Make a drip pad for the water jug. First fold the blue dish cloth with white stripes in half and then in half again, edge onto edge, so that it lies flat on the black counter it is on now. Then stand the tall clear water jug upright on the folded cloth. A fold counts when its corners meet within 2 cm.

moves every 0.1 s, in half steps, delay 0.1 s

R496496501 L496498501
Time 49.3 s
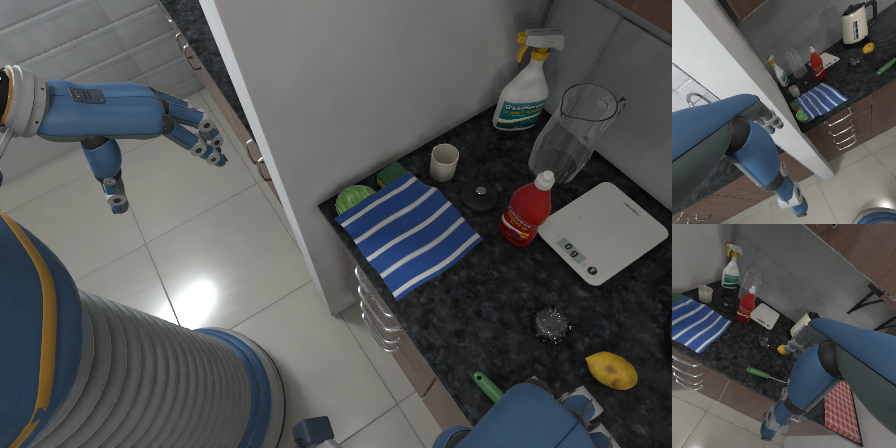C561 R530638251500600500586500551154t526483696i537667699m507668700r478668694e472468213 L413637355500600500414500448154t526517696i537333699m507332700r478331694e395477388

hold
Li501500500m501500500r500517502
Li503500500m502500500r500566490
Li504500500m503500500r502594454
Lm503500500r504580417
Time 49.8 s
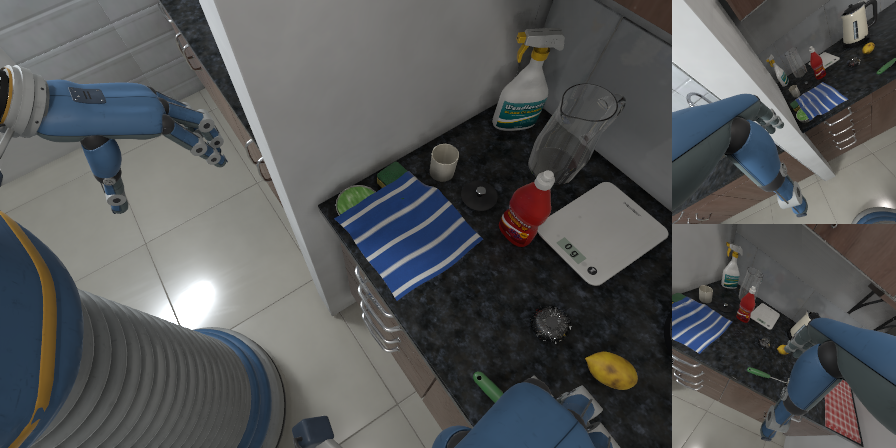C561 R530638251500600500586500551154t526483696i537667699m507668700r478668694e472468213 L413637355499600500414499448154t526517696i539333699m508332700r478377691e394477388

Lr504537426
hold
Lr500500488
hold
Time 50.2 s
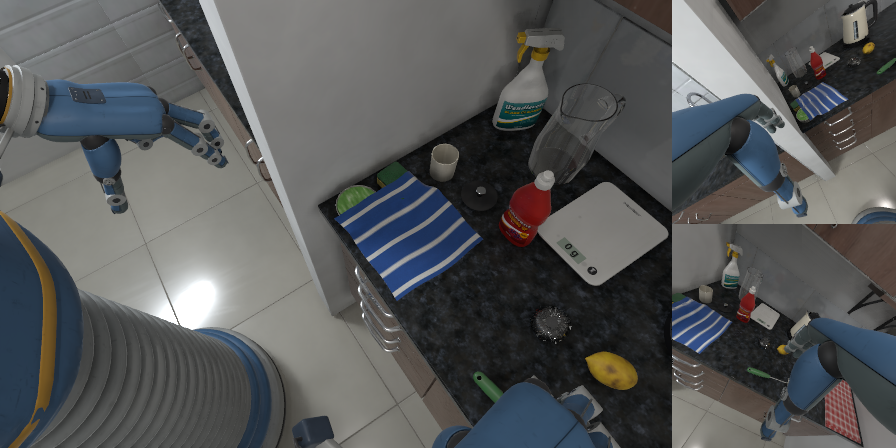C561 R530638251500600500586500551154t526483696i537667699m507668700r478668694e472468213 L413637355499600500414499448154t526518696i541333699m511332700r482435608e394477388

hold
Ri501500500m501500500r500484502
Ri503500500m502500500r500434490
Ri504500500m503500500r502406454
Rm503500500r504419417
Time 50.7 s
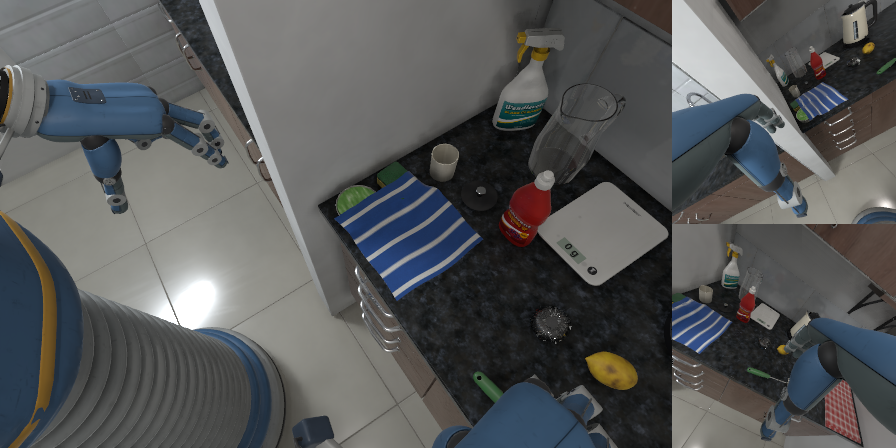C561 R530638251500600500586500551154t526483696i538667699m508668700r478644695e472468213 L413637355499600500414499448154t526518696i541333699m511332700r481436607e395477388

Rr504463426
hold
Rr500500488
Rr500500497
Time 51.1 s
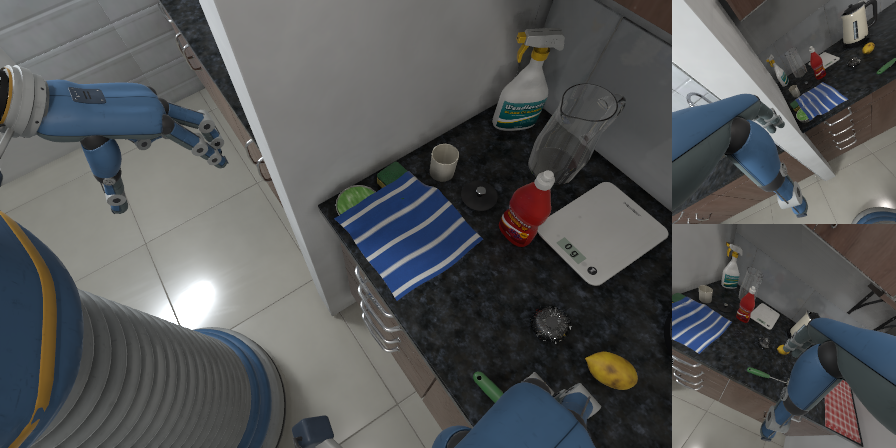C561 R530638251500600500586500551154t526482696i541667699m511668700r482565610e472468213 L413637355499600500414499448154t526518696i541333699m511332700r481436607e395477388

R498500501 L498502500
R498512501e506526500 L498514500e498516501
R496530501e506544500 L496532501e498534501
R496550499e508562500 L496552501e500552502
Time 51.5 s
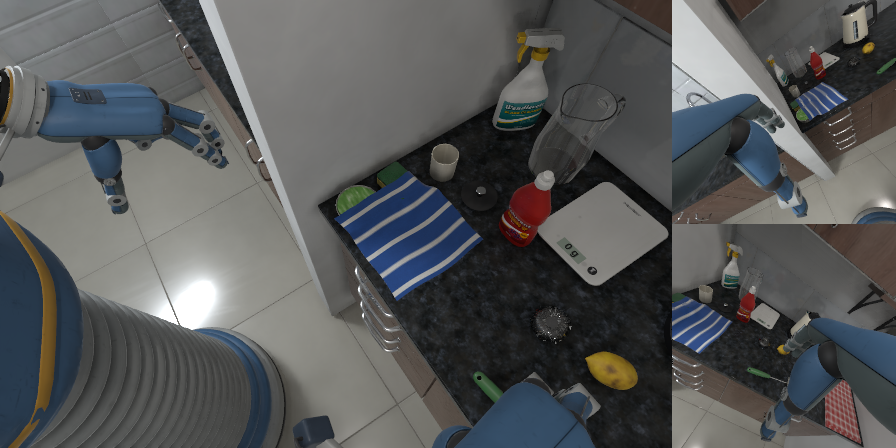C561 R530638251500600500586500551154t526482696i541667699m511668700r482565607e472469213 L413638355499600500414499448154t526518696i541333699m511332700r481436607e395477388

R496564499e512576501 L496566501e506568501
R498562500e512574501 L498564501e504566501
R498558501e508570500 L498558501e502560500
R496552501e506566500 L498554501e500556502
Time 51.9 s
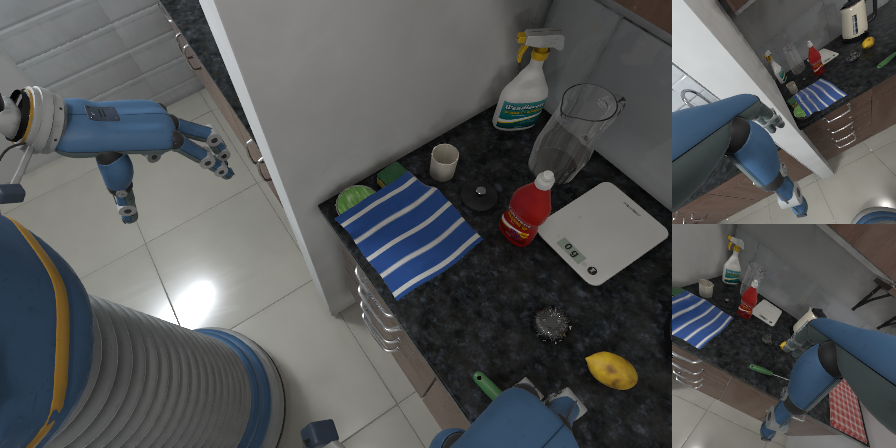C561 R530648251500600500586500551154t526482696i541667699m511668700r482565607e473478213 L413647355499600500414499448154t526518696i541333699m511332700r481436607e395487388

R496550501e506564500 L496552501e498554501
R494550500e506564500 L494552500e500554502
R496550501e506564500 L496552501e500552500
R496542501e502558499 L496544501e494544500
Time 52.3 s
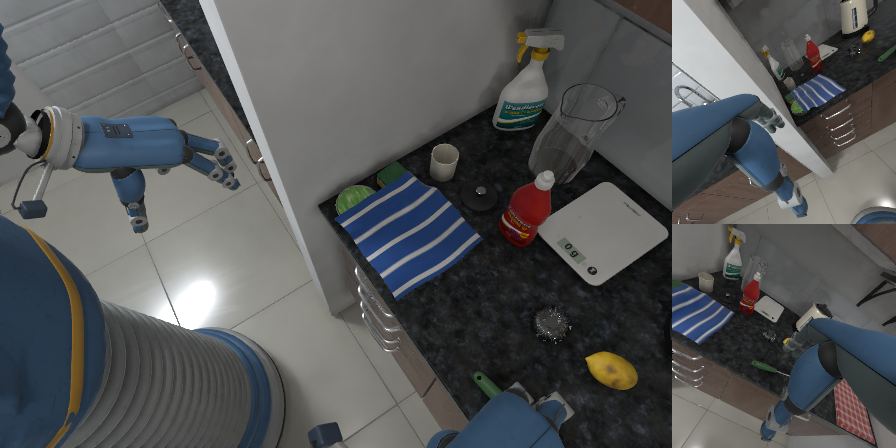C561 R530656251500600500586500551154t526482696i541667699m511668700r482565607e473487213 L413656355499600500414499448154t526518696i541333699m511332700r481436607e396496388

R498528501e499544498 L498530501e490530500
hold
hold
L496498499
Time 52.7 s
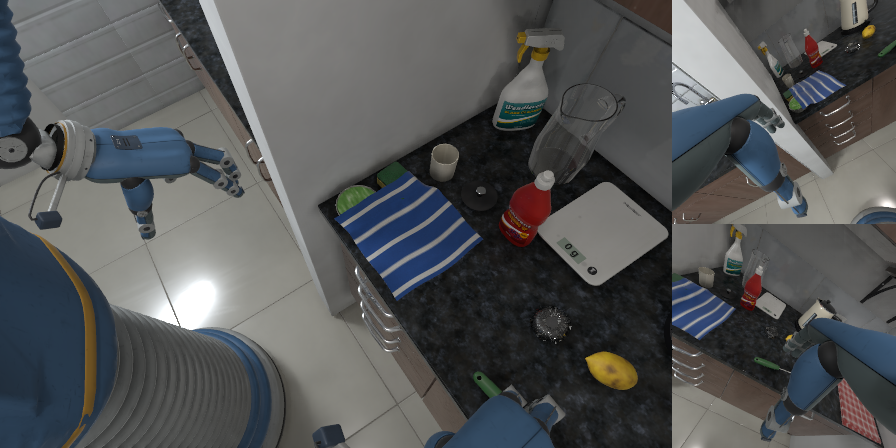C561 R530663251500600500586500551154t526482696i541667699m511668700r482565607e472493213 L413662355499600500414499448154t526518696i541333699m511332700r481436607e395501388

hold
hold
R500510541500498500500t500505502i501491501m500494500 L513506491t500495502i501509501m500506500
R500522582500494500500t500511502i501484501m500488500 L526514480500502500500t500489502i501516501m500512500
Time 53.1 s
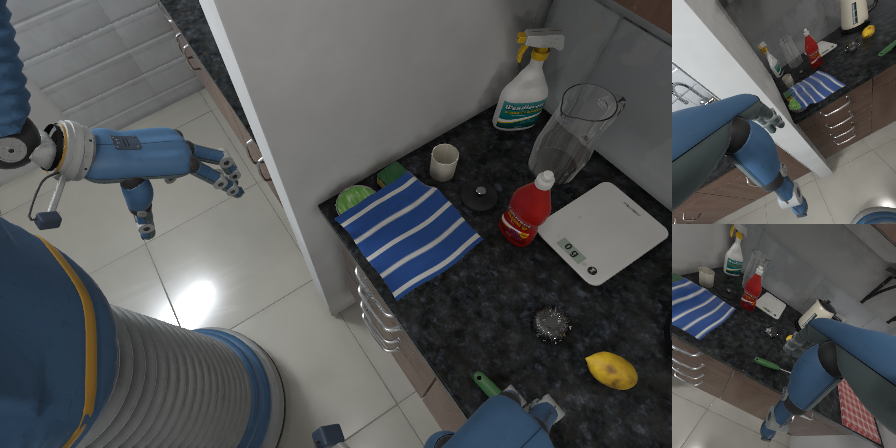C561 R530663251500600500586500551154t526482696i541667699m511668700r482565607e472493213 L413662355499600500414499448154t526518696i541333699m511332700r481436607e394501388

R500534622500492500500m500488500 L538520470t500488502m500512500
R498540638498492500500t500513500i500489500m500488500 L545522470t500488500i500511500m500512500
R497540642499492498500t500511500i500488500m500488500 L545522470500502500500t500490499i500512500m500512500
R497538642500492498500t500510500i500488500m500488500 L543520468t500491499i500512500m500512500
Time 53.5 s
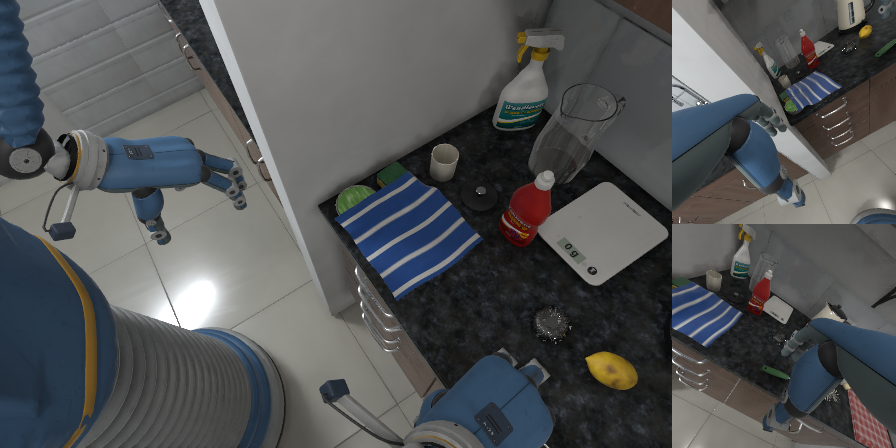C561 R530667266499600500584501554132t527495698i542650700m511654700r482565607e475498226 L419665351499600500414499449131t527504699i542350700m511346700r481436607e397503384

R496538639501490496500t500511500i500488500m500488500 L541520467499504498500t500488500i500512500m500512500
R498536638502490499500t500511500i500488500m500488500 L543520468t500487500i500512500m500512500
R498538640503490497500t500510500i500488500m500488500 L545520470t500487500i500512500m500512500
R499538642503492497500t500510500i500488500m500488500 L546520472t500489500i500512500m500512500
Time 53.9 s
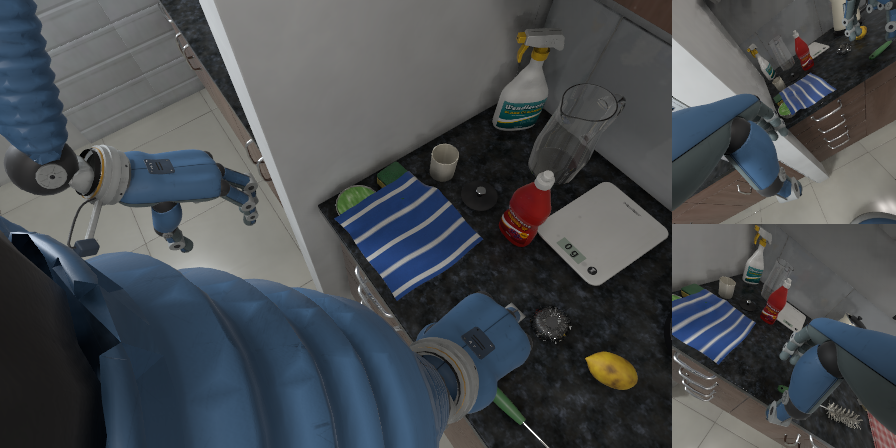C561 R531674288499600499582502558101t527509698i542634700m511639700r482565607e476504246 L426669346499600500413499450101t527490698i542366700m511361700r481436607e400506379

R499538642503492497500t500510500i500488500m500488500 L550520475500502498500t500489500i500512500m500512500e517526490
R499538642501492496500t500510500i500490500m500488500 L551520478t500489500i500510500m500512500e515536508
R497536642501492496500t500510500i500495500m500489500 L552520480500504500500t500490500i500505500m500511500e511546530
R496538639500492498500t500510500i500497500m500495500 L553520485t500491500i500503500m500505500e509544531
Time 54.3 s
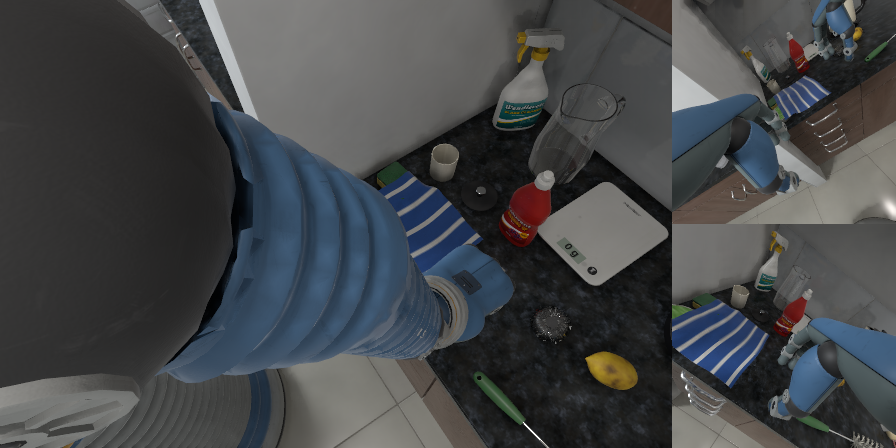C561 R532681310499600499579501562074t527521698i542619700m511623700r482565607e475513262 L434673342499600500413499451071t527476698i542381700m511377700r481436607e403510376

R494542630503492497500t500503500i500499500m501500500 L556518489t499500500i500502500
R495546618503492497500t500505499i499495499m500496499r500500498 L555520493499502498500t500490499i499507499m500505499r500499497
R495550602t500502500i500499500m500498500r500500499 L557518496t500501500i500501500m500501500r501500500
R496550588503496497500t500507499i500497499m500497499 L552516497499502496500t501488498i499505499m500506498r500500498
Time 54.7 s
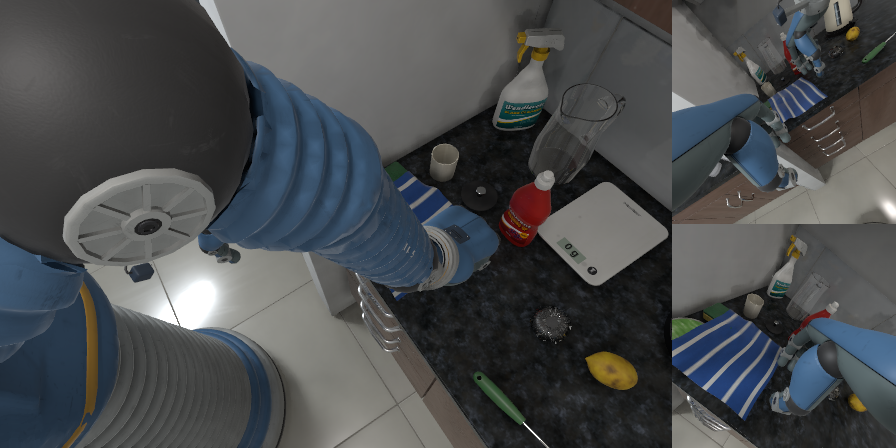C561 R531688331498600498576502565062t527529698i542616700m511618699r482565606e473523277 L443676340498600500412498452060t526469698i542385700m511383699r481435606e405516379

R497536561t501517497i500494499m500493498r500500496 L537510499t500501501i500497501m500499501r500500502
Rt500503500i500500501m500499500r500500501
R497504512t499497501i500504501m500502501
Ri500505501
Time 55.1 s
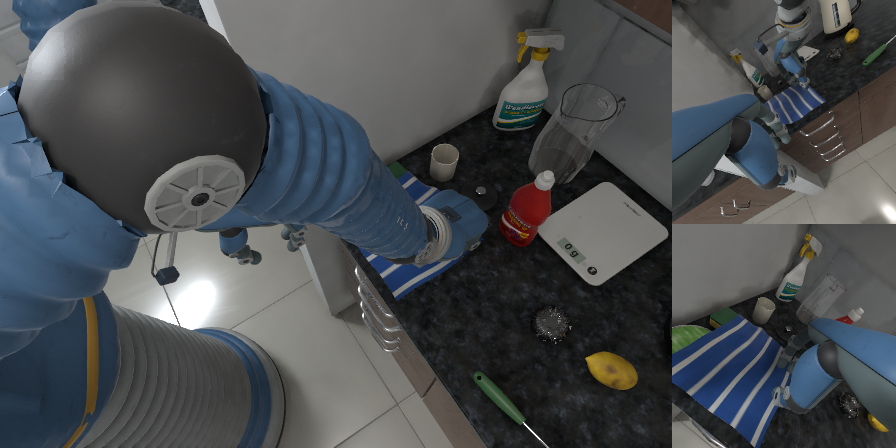C561 R531695343498600498575502566044t527542696i541611699m511612698r482565603e471532284 L451679340498600500412499453054t527465698i541385700m511385700r482435606e406518378

hold
hold
hold
hold
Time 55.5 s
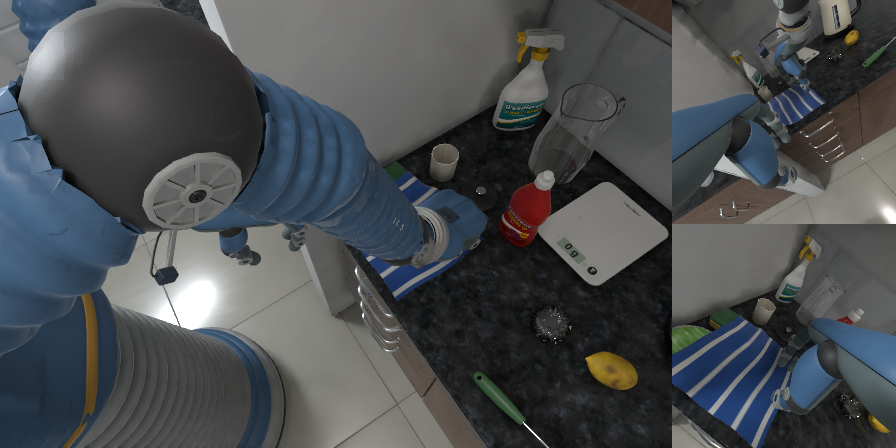C561 R531696343500600499575501566056t526534698i542616700m511616699r482565606e470532285 L451679339499600500412499453056t526467698i541385700m511384700r482435607e406518378

R498492501 L496496501
hold
L496494501
hold
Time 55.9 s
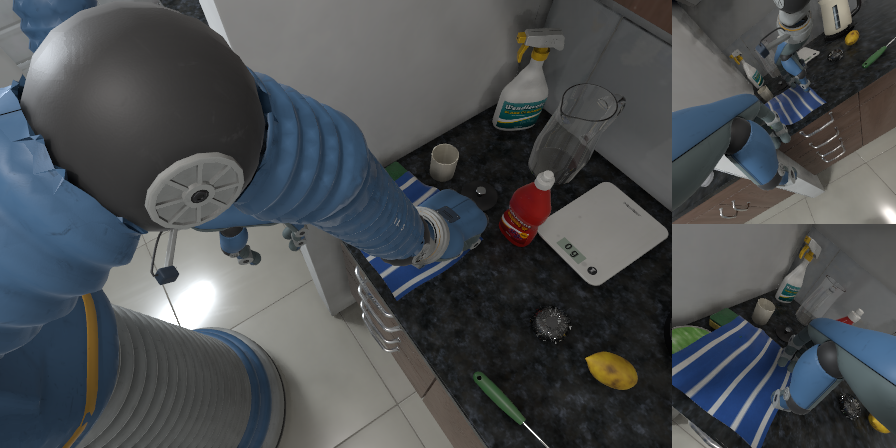C561 R531695343500600499575501566056t526534698i542616700m511616699r482565606e470532285 L451679340499600500412499453056t526467698i541385700m511384700r482435607e406518378

hold
hold
R500522502
R501546504
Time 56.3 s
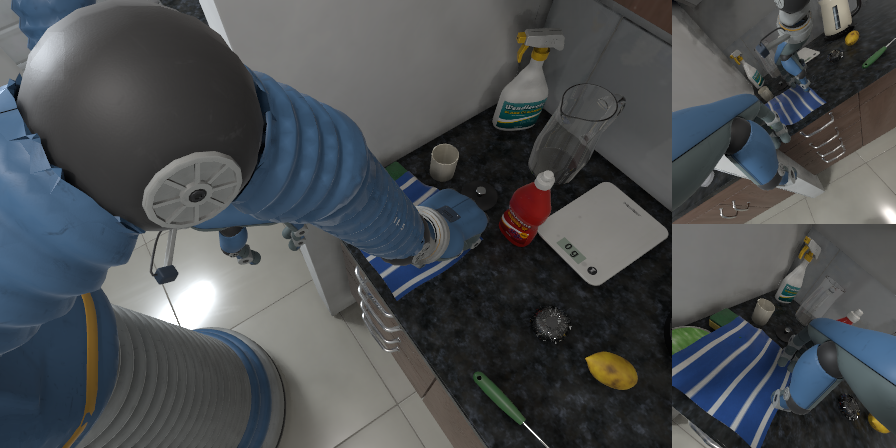C561 R531695343500600499575501566056t526534698i542616700m511616699r482565606e470532285 L451679340499600500412499453056t526467698i541385700m511384700r482435607e406518378

R501556502 L496498501
R501548502
R500526500
hold
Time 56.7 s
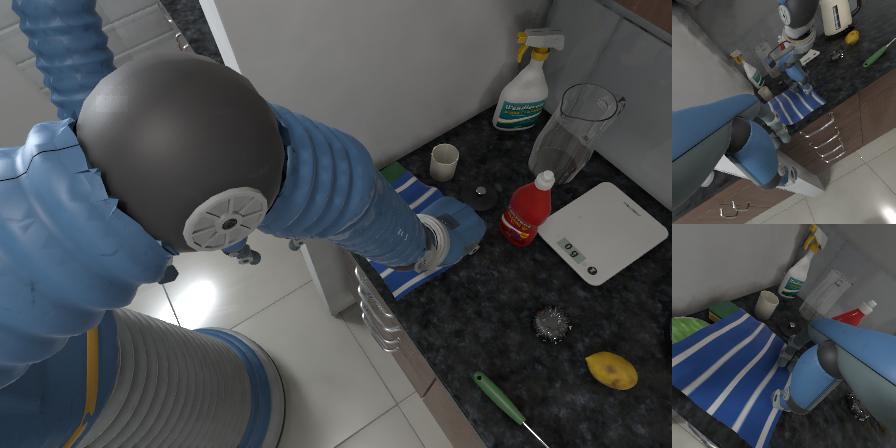C561 R532704343499600499575501566056t526534698i542616700m511616699r482565606e472539285 L451679340499600500412499453056t526467698i541385700m511384700r482435607e406518378

hold
hold
R496498501
hold
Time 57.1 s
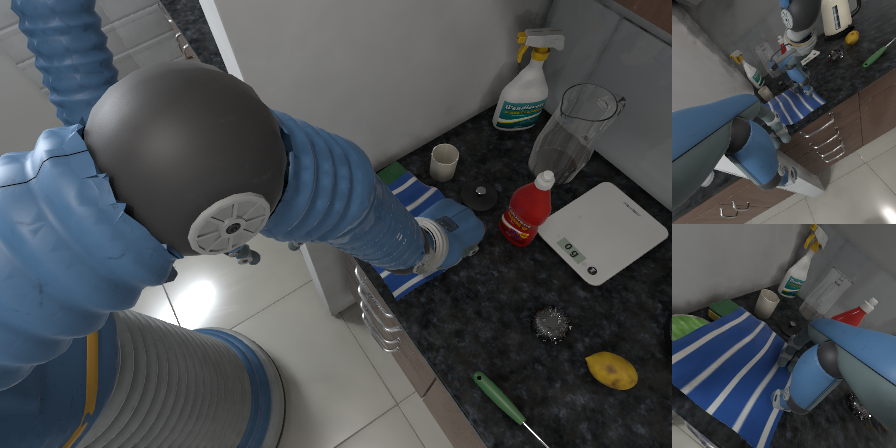C561 R532704343500600499575501566056t526534698i542616700m511616699r482565606e472541285 L450679340499600500412499453056t526467698i541385700m511384700r482435607e406518378

hold
hold
hold
R494498500i500501500
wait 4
Ri501500500
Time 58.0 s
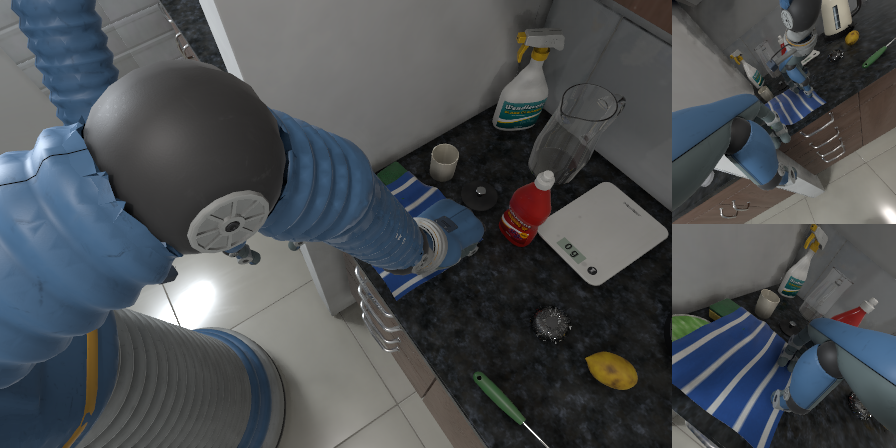C561 R532705343500600500575500566056t526534698i542616700m511616699r482565606e472541285 L450679340499600500412499453056t526467698i541385700m511384700r482435607e406518378

R498500501
hold
hold
R496500501i500501500
hold
hold
Rt501500500
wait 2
R499502498
R502502490
R511500480500498500500i499501500
R521500466
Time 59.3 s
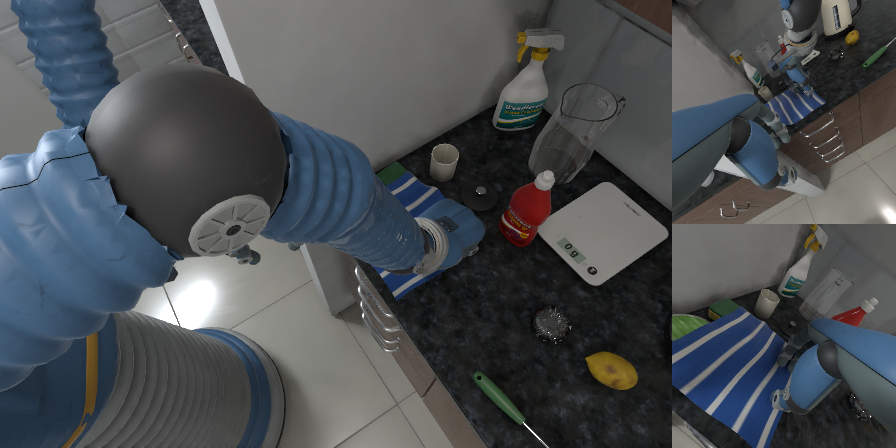C561 R532705343500600500575500566057t527533698i542616699m511616699r482565606e472541285 L450679340499600500412499453056t526467698i541385700m511384700r482435607e406518378

R530500456500498500500
R534502449500496500500t499500500i500501501
R536502447
R536500445500496500500
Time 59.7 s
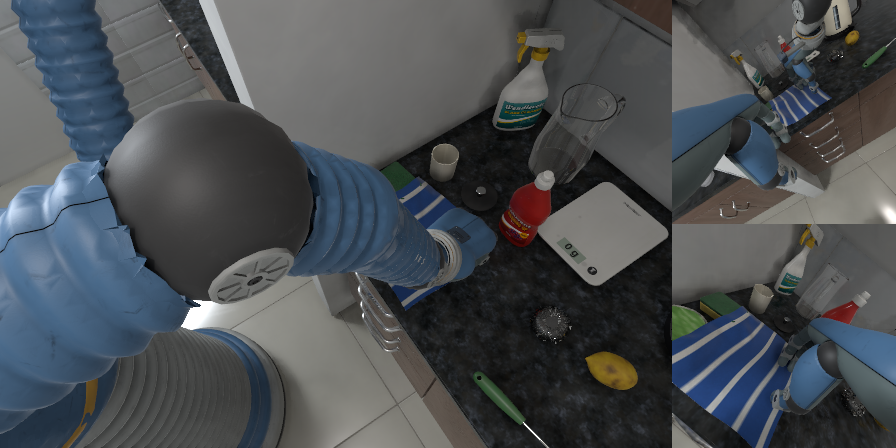C561 R537705337500600500574500568057t527534698i541617700m511616699r482565606e476541278 L450679340499600500412499453056t526467698i541385700m511384700r482435607e406518378

R537500443500496500500
R537500443
R537500443500496500500i500499500
R537500443
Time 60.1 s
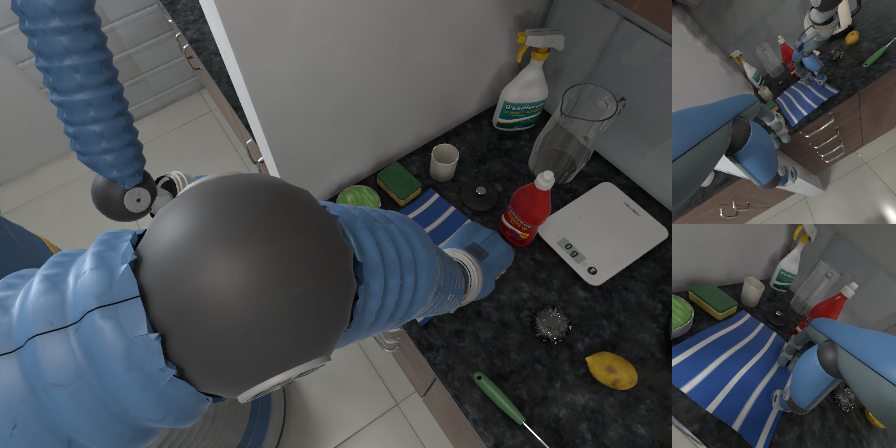C561 R543705329500600500572500570057t526534698i542617700m511616699r482565606e481543267 L450679340499600500412499453056t526467698i541385700m511384700r482435607e406518378

R539500444
R539500444500498500500
R535500449
R528500455500498500500i500500499
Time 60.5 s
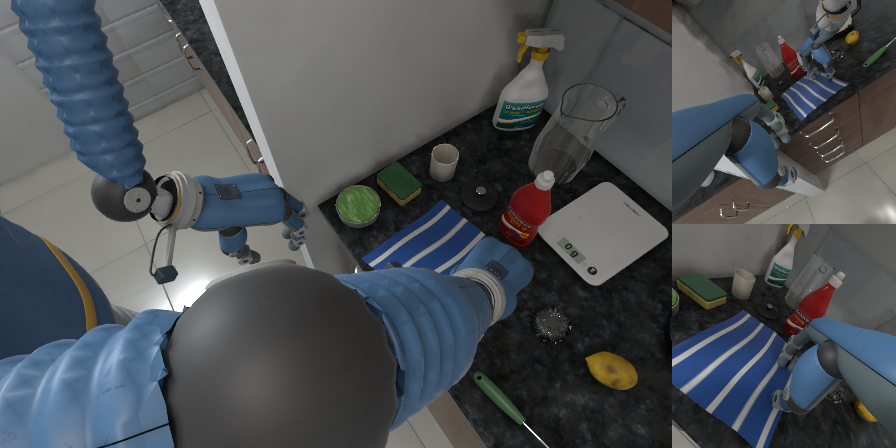C561 R550705320500600500571500571057t526534698i542616700m511616699r482565606e486545256 L450679340499600500412499453056t526467698i541385700m511384700r482435607e406518378

R518500468498498500500
hold
hold
hold
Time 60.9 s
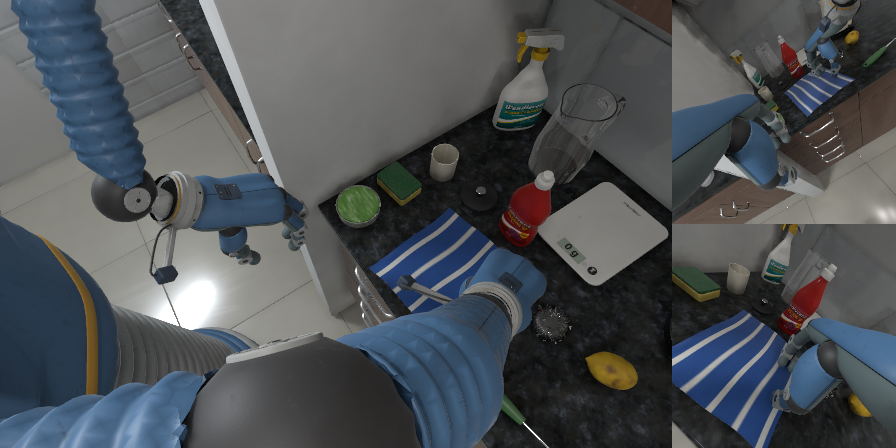C561 R553705316500600500570500572056t527534698i542616699m511616699r482565606e488547247 L450679340499600500412499453056t526467698i541385700m511384700r482435607e406518378

hold
Ri500500501
L505498497
L542504488500498500500e506526508
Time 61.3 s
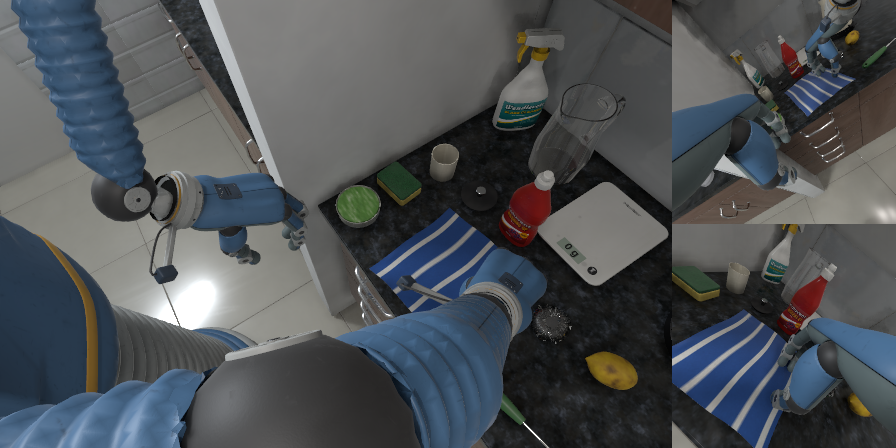C561 R553705316500600500570500572056t527534698i542616700m511616699r482565606e488547247 L450679340499600500412499453056t526467698i541385700m511384700r482435607e406518378

R496500499500500500500t499500500 L586510478500496500500e512546509
Ri500501500 L620514473500494500500e518562501
L635516472500494500500e519576507
L638514475499494498500e521580499
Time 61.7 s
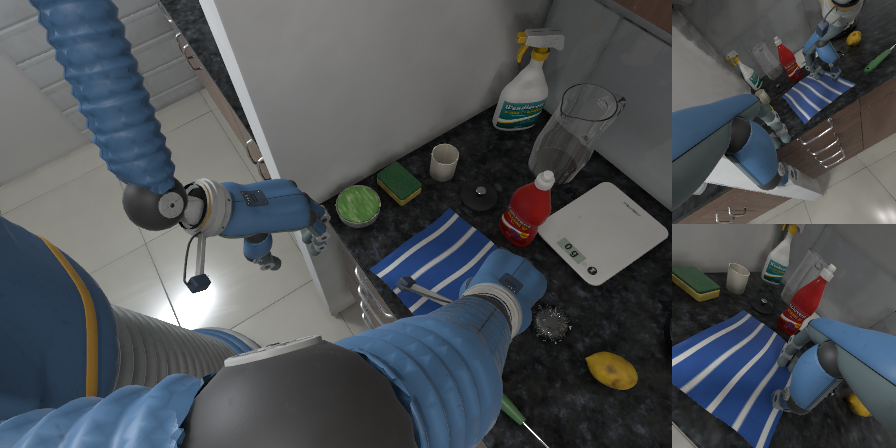C561 R553705316500600500570500572056t526534698i542616700m511616699r482565606e488547247 L463681336498600500413498451056t526467698i541385700m511384700r482435607e407523378

R496500499t499500500 L641514482499494496500e520582493
L642516492e518600501
L644518503e517604496
L640524519500498494500e514604495
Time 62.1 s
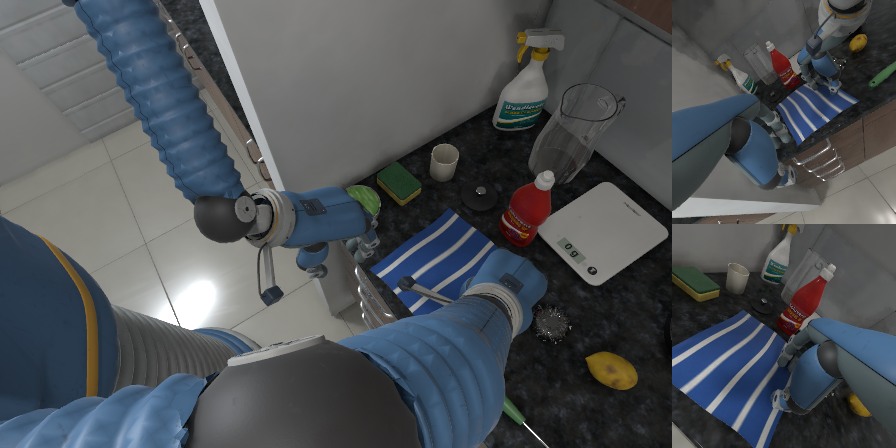C561 R553705316500600500570500572056t526534698i542616700m511616699r482565606e488547247 L486684333496600500414497448056t526467698i541385700m511384700r482435607e410535377

Ri500501500 L636528532e513596481
L634530540
L626530542
L591520533
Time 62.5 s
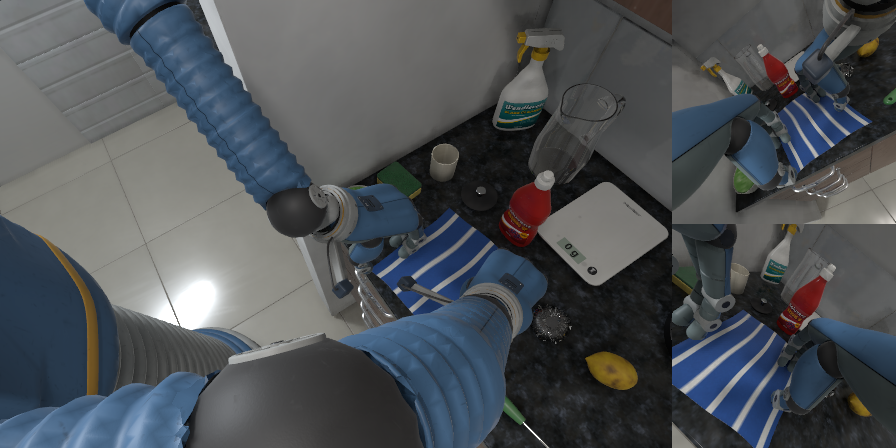C561 R553705316500600500570500571056t526534698i542616700m511616699r482565606e488547247 L508689338495600500415496447056t526467698i541385700m511384700r482435607e413549375

L550508521
hold
hold
hold
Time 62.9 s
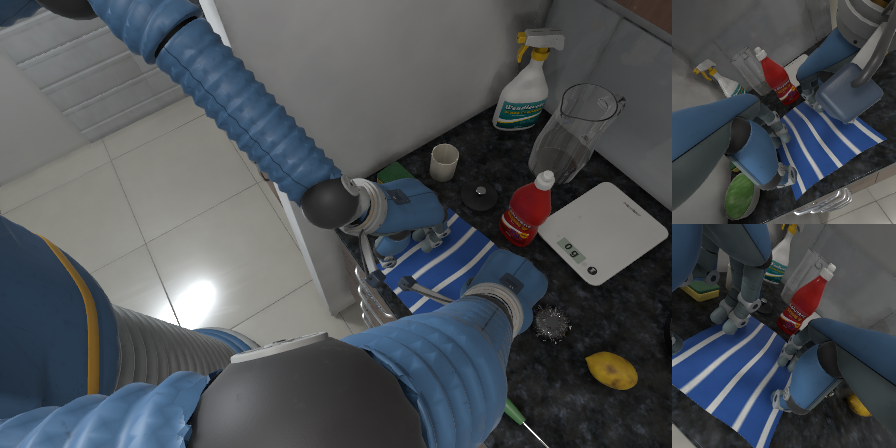C561 R553705315500600500570500571056t526534698i542616700m511616699r482565606e488547247 L518691341497600499415497448056t526467698i541385700m511384700r482435607e413557372

hold
hold
L496498499e504502474
Le506496467
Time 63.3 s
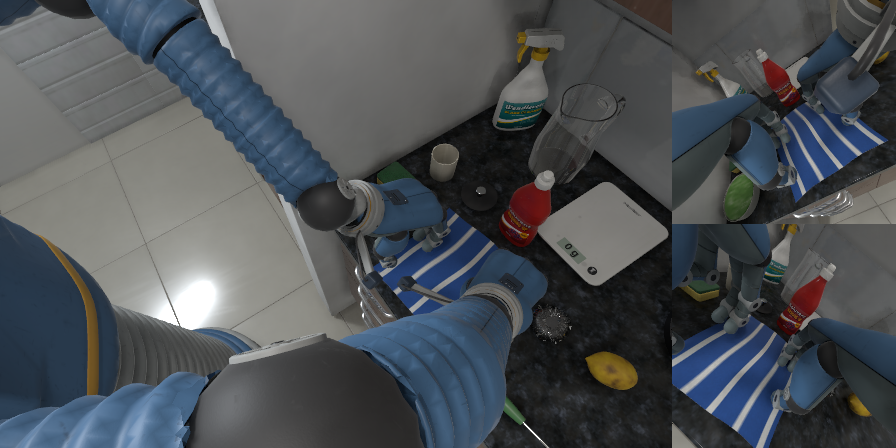C561 R553705315500600500570500571056t526534698i542616700m511616699r482565606e488547247 L518691341499600500415499448056t526467698i541385700m511384700r482435607e413556372

Le509490457
Ri500501501 L498494501500500500500
hold
hold
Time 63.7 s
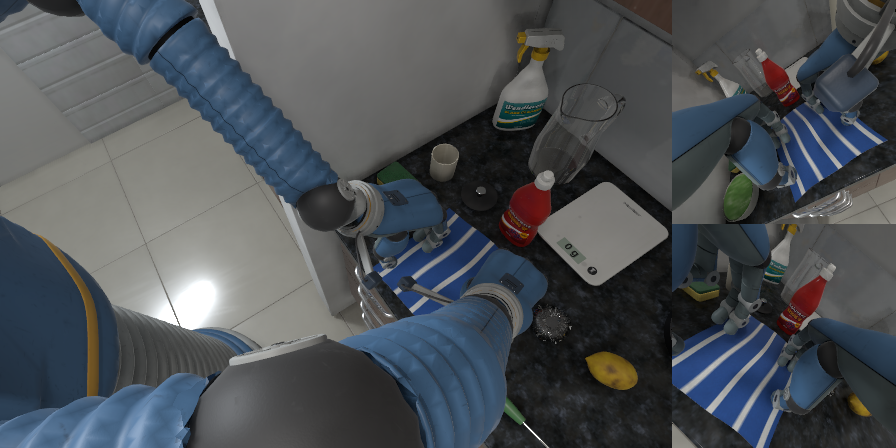C561 R553705315500600500570500572056t526534698i542616700m511616699r482565606e488547247 L518692341499600499415499448056t526467698i541385700m511384700r482435607e414553367

hold
Rt501500500
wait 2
Ri500502500 L514508512e498556508
L531522526e493592519
L542536539e491620518
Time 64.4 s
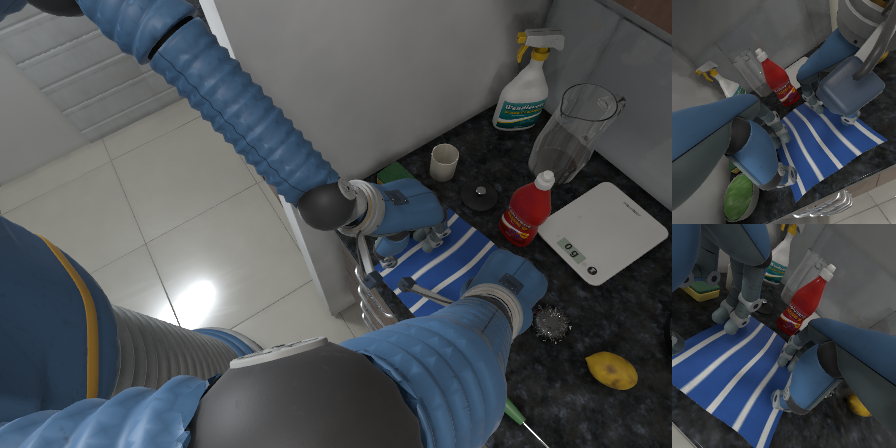C561 R553705315500600500570500572056t526534698i542616700m511616699r482565606e488547247 L518692341499600500415499448056t526467698i541385700m511384700r482435607e414553367

Rt500499500 L541542543e488614507
Ri500501500 L534542537
L526538529
L515534516
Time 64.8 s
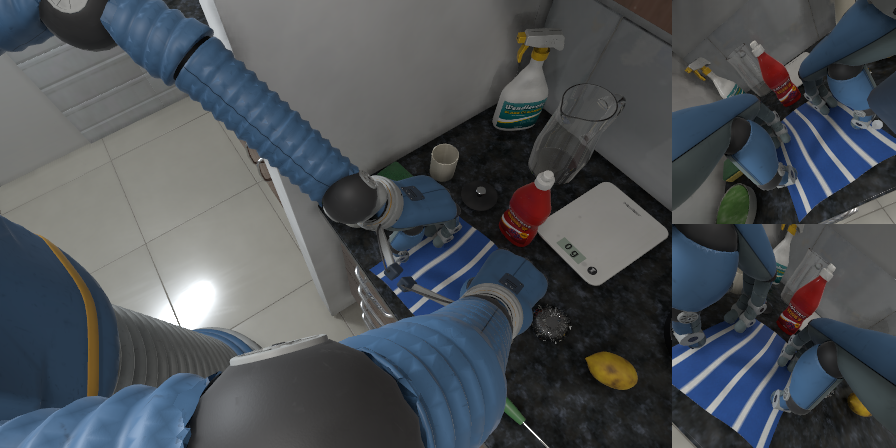C561 R553705315500600500570500572057t526533698i542616700m511616699r482565606e488547247 L525698347497600500415497448056t526467698i541385700m511384700r482435607e413568370

Ri500501500 L506530510
L500520506
hold
L496500501
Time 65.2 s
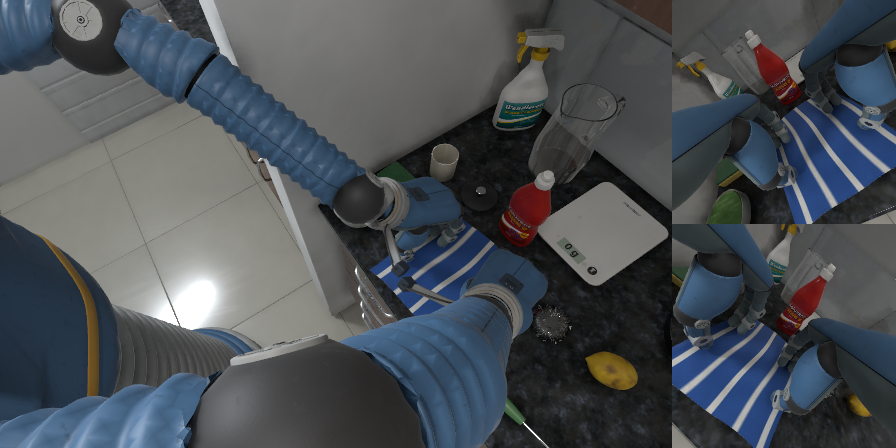C561 R553705315500600500570500572057t526533698i542616700m511616699r482565606e488547247 L528704349498600499415498448056t526467698i541385700m511384700r482435607e412575368

hold
hold
hold
hold
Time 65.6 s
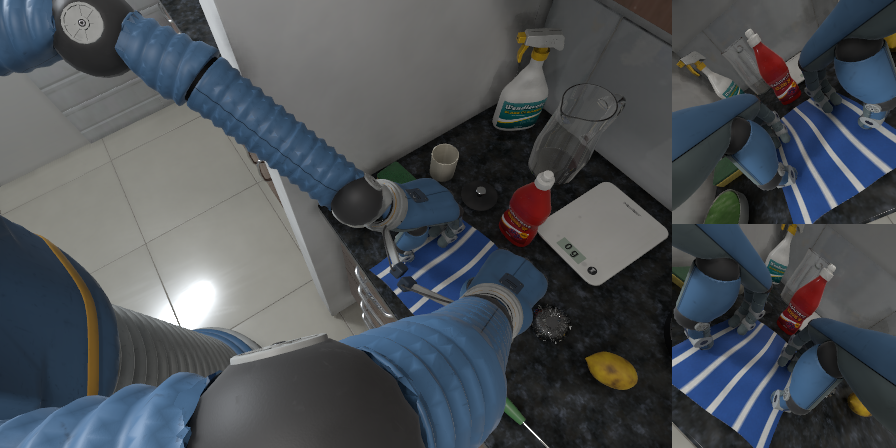C561 R553705315500600500570500572057t526533698i542616700m511616699r482565606e488547247 L528704349499600499415499448056t526467698i541385700m511384700r482435607e412575368

hold
L494494499
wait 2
L494496499
Rt501500500i501500500 L494500500
R494502500 L494504500
L494506500
R494504500 L492508500
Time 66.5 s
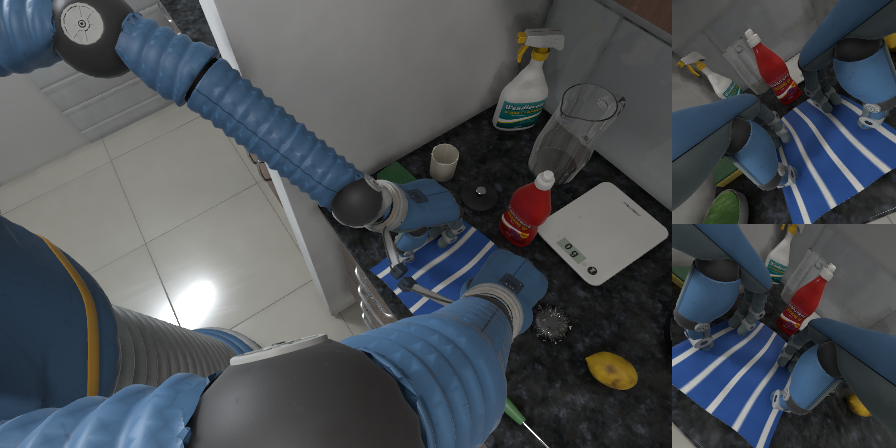C561 R554705315500600500570500572057t527533698i542616700m511616699r482565606e488547247 L528704349499600500415499448056t526467698i541385700m511384700r482435607e412575367

L492506500i501499500m501499500
Rt500500501i499500500 Li501498499
Lt500500499m501499499
hold
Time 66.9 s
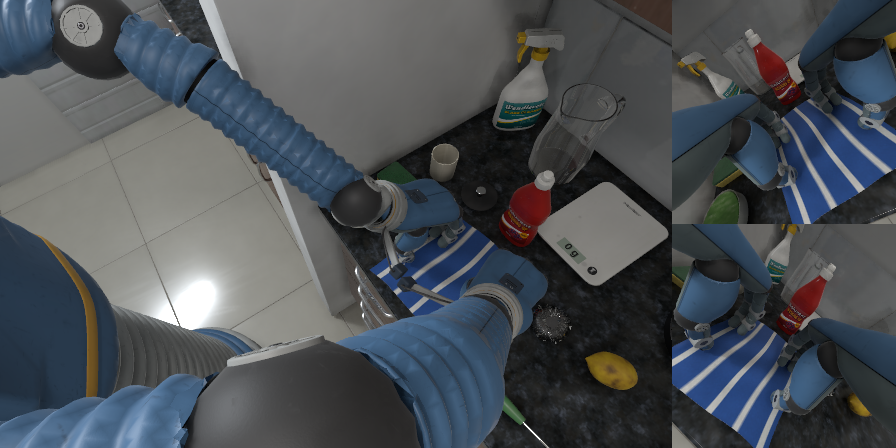C561 R554705315500600500570500572057t527533698i542616700m511616699r482565606e488547247 L528705349499600500415499448056t527467698i542385700m511384700r482435607e412576367

L492504498m500499500
Lt500499500i500498501
Rt500500499 Lt500494500i499500501m499501500r500500498
Rt500506499i500497500m500496500 Lt501488499i499504500m499505499r500500495
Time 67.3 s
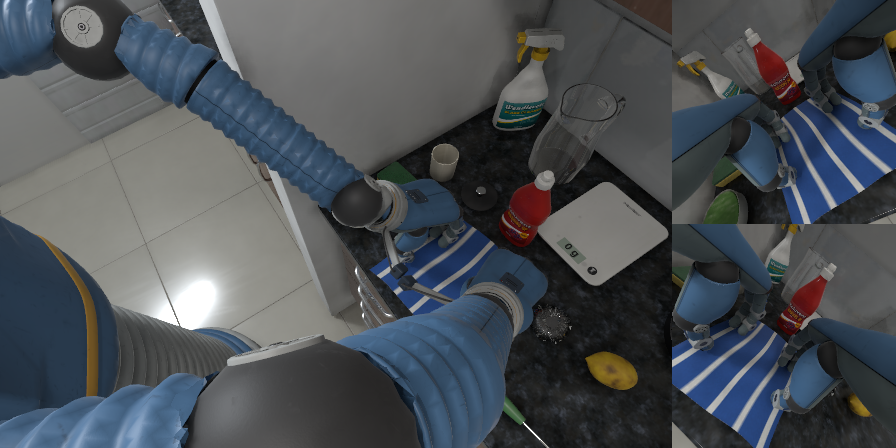C561 R553705316500600499570501572056t526534699i541616699m511616699r482565606e488547247 L528705349499600499415499448057t527467697i542384699m512384699r482435607e412576367

Ri500496500m500495500 Lt502478496i499509499m499510498
R494502499t500505500i500496500 L492504500t502470492i499515497m500515496r500500495
Rt500504500i500496500m500495500 Lt502474493i499515497m500514496r500500495
Rt500504500i500496500m500495500 Lt501483495i499512497m500511497
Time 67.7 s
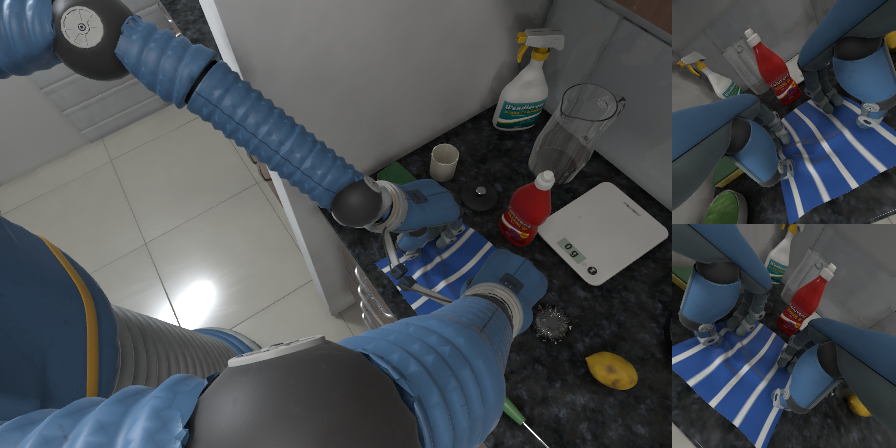C561 R553705315500600500570500572050t526537698i542613699m511612699r482565606e488547247 L528705349500600500415500448027t528445694i541392698m511394697r482435602e412576367

Rt500505500i500496500 L492502500t501491498i499508499m500508499r500499496
R496500499i500496500m500495500 Lt500495500i500507500m500506500r500499496
Rt500506500i500496500m500495500 L492502500t500495500i500506500m500505500r500499496
Rt501506500i500496500 Lt500493499i500507499m500506500r500499496
